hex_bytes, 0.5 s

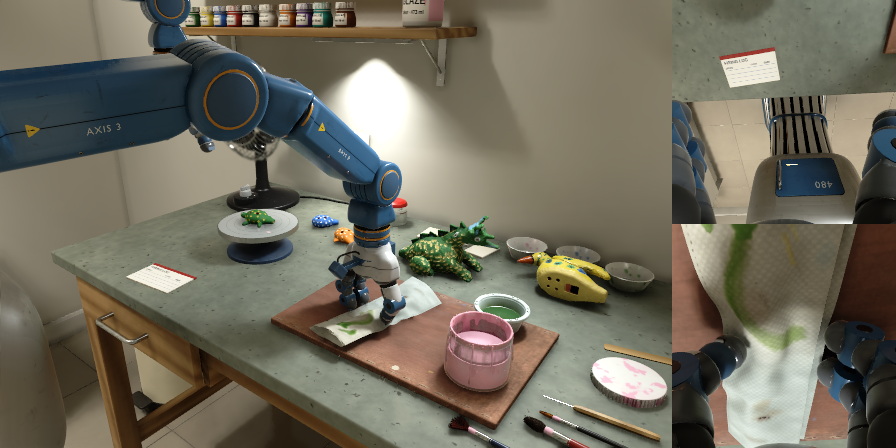R 56 455 769, 1 100 -1, -64 2 77, 50, tips 0 -37 116, 15 35 117, -15 35 117. L -279 193 915, 0 100 0, 78 0 -63, 115, tips 0 72 116, 15 -71 117, -15 -71 117. Camera 491, 0 37 93, 100 1 0

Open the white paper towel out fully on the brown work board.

7FD7E675B7D87FE801A9580084F7FC8007BD7F68007C57FA800800800800800800000800800800800800800800800800
